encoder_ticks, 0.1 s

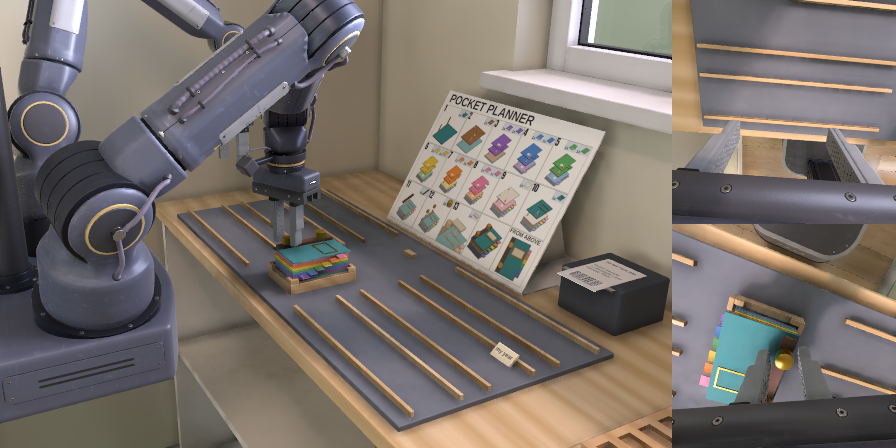R joints -8 55 35 100 -55 59 -132, 412 29 83, 1 0 -100, -43 90 0, 27. L joints -1 18 -8 109 -22 53 7, 413 280 160, -1 0 -100, 1 -100 0, 85. Torso joints 480. Base. Camera -88 -1059 552, 45 82 -35, 88 -48 1
1952,2675,2442,3185,1422,2720,551,27,2036,2256,1956,3287,1799,2651,2129,85,480,0,0,2048

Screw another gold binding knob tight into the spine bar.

1952,2674,2442,3185,1422,2719,553,0,2036,2256,1956,3287,1799,2651,2129,85,480,0,0,2048
